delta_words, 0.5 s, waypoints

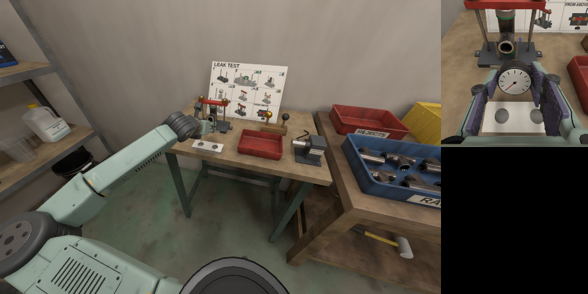R -60 384 579, 23 53 82, 96 0 -27, 48. Base. Head 11 41. Camera 485, 0 66 75, 100 0 0

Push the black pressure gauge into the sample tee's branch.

R left 9 down 7 away 10 tipaway 15 tipright 4 close 9 B500500500
